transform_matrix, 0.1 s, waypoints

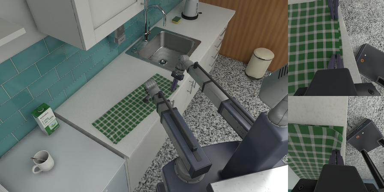R 672 44 16, -21 29 -93, -81 -58 0, 2. L 590 170 19, 23 -32 -92, -81 -58 0, 4. Camera -327 482 1123, 66 -15 -74, -22 -98 0
right matrix: 0.546 -0.811 -0.210 0.672 -0.756 -0.585 0.293 0.044 -0.360 -0.001 -0.933 0.016; gripper: 0.002
left matrix: 0.536 -0.812 0.230 0.590 -0.747 -0.583 -0.319 0.170 0.393 -0.001 -0.919 0.019; gripper: 0.004

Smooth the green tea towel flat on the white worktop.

right matrix: 0.546 -0.811 -0.211 0.675 -0.759 -0.585 0.286 0.039 -0.355 0.004 -0.935 0.016; gripper: 0.007
left matrix: 0.550 -0.807 0.214 0.590 -0.754 -0.590 -0.289 0.171 0.360 -0.003 -0.933 0.015; gripper: 0.007
